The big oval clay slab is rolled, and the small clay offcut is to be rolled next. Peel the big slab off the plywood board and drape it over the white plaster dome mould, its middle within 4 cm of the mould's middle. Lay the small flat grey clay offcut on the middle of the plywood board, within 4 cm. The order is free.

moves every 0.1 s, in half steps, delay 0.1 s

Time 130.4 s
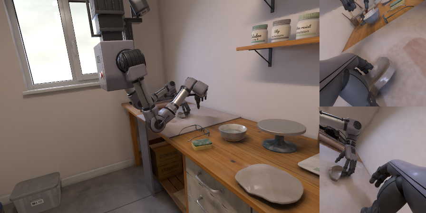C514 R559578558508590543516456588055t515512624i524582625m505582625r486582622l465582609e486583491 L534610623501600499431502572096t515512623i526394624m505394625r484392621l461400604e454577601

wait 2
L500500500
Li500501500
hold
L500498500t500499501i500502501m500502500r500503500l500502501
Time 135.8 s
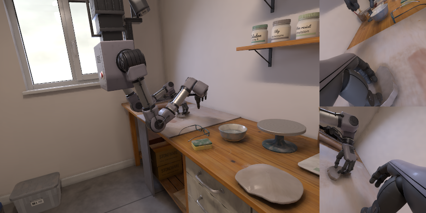C514 R559578558508590543516456588055t515512624i524582625m505582625r486582622l465582609e486583491 L534608615503600499421503561028t516473624i522433625m505428625r487425622l468433610e451579589

L498490502l500501500
L503480507t499502501
L514474513t499503501
L523478517t499504501i500497501m500499500r500502500l499494500
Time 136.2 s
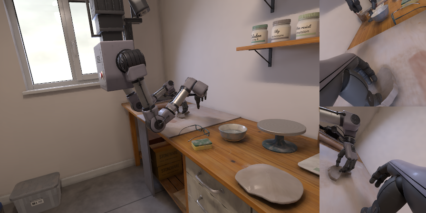C514 R559578558508590543516456588055t515512624i524582625m505582625r486582622l465582609e487583491 L535605616502600499421502561029t515474624i522432625m505430625r487426622l468434610e453578591

L526488522t500503500
L525494526r500502500
L522502523i500499500
L517512518
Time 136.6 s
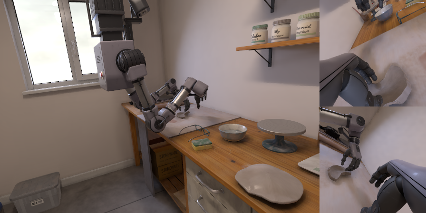C514 R559578558508590543516456588055t515512624i524582625m505582625r486582622l465582609e486583491 L540603621501600499421502561034t515477624i523429626m505428625r487428622l467428610e458576596

L510518510
L505520505
L502520502
L500518500
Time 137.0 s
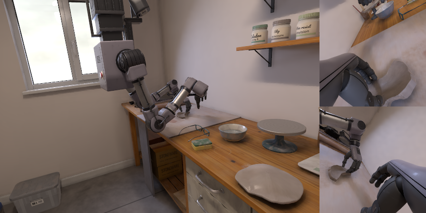C514 R559578558508590543516456588055t515512624i524582625m505582625r486582622l465582609e486583491 L542607623502600499421502561034t515477624i523429626m505428625r487428622l467428610e458575598

L498518500m500501500
L496522499
L496524499
L494526499
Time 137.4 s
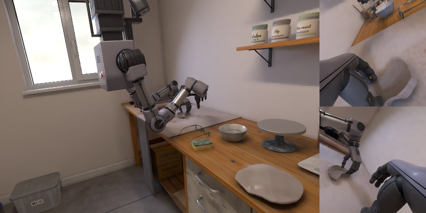C514 R559578558508590543516456588055t515512624i524582625m505582625r486582622l465582609e486583491 L542608623502600499421502561037t516480624i523428626m505427625r487428622l467428610e458575598

L494528499
L494528499t499497500m500502500
L492528498i500502499m500503500
L492528498t498495500
Lm500504500
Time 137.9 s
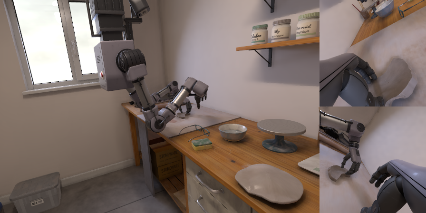C514 R559578558508590543516456588055t515512624i524582625m505582625r486582622l465582609e486583491 L543609623502600499421502561039t516481624i523427625m505427625r487428622l467428610e458575598

Li500503500
Lt498494500
Lt497493501m500505500
L492524498t497495501i500501501m500502500r500497500l499497500
L492514498t497495500
L492502498r500498500
L491490496i500500499m500502499
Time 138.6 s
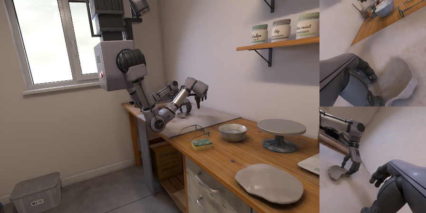C514 R559578558508590543516456588055t515512624i524582625m505582625r486582622l465582609e486583491 L542608623502600499421502561037t514479625i523427626m505427626r487426622l466426610e458575598

L490480492
L485476483t501502499
L483478476t502504499i500499500m500498500
L476484468t502504500
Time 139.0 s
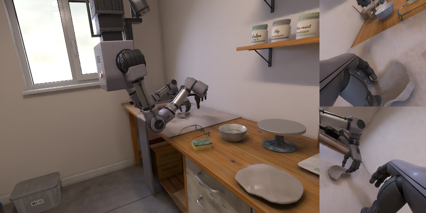C514 R559578558508590543516456588055t515512624i524582625m505582625r486582622l465582609e487583491 L540604620502600499421502561034t513477624i523427625m505428625r487426622l466425610e457576595

L475492466
L476502468
L479508475
L485514483
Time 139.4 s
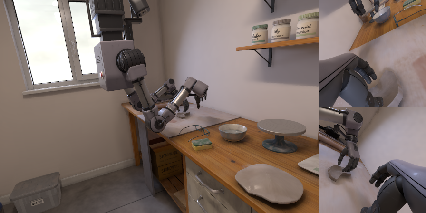C514 R559578558508590543516456588055t515512624i524582625m505582625r486582622l465582609e487583491 L535603614502600499421502561039t515480625i523427625m505426625r487426622l466425610e453578587

L492518488
L497518495
L498518500
L500520502
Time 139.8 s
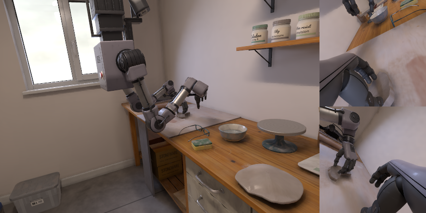C514 R559578558508590543516456588055t515512624i524582625m505582625r486582622l465582609e487583491 L533607612502600499421502561039t515480625i523427625m505426625r487426622l466425610e452579586

L500520500
L498520502
L496522501t499497499
L493524503t498496499
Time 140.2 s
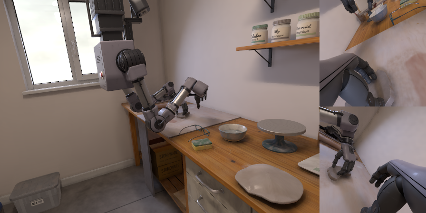C514 R559578558508590543516456588055t515512624i524582625m505582625r486582622l465582609e486583491 L533609612502600499421502561042t516483625i523427625m505425625r487426622l466425610e451579586

L494526501t498494499i500501500m500501500r500503500l500502500
L494526501t499490499i500503500m500502500r500505500l501505500
L494526501t499484498i499506499m500504500
L493528503t500478496i499509498m500506500
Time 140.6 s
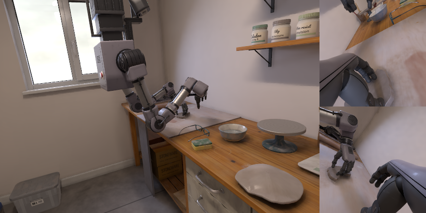C514 R559578558508590543516456588055t515512624i524582625m505582625r486582622l465582609e486583491 L533609612502600499421502561042t517483624i523427625m505424624r487429622l467429610e450579586

L494528501
Lt500481497
Lt499483497i499507499m500505500
Lt499485497i500506499
Lt499487498i500505499m500504500
Lt499489498
Lt499490499i500504500
L494526501t499491499i500503500m500503501
L492514500t498500501i500495502m500495502r499492502l498492500
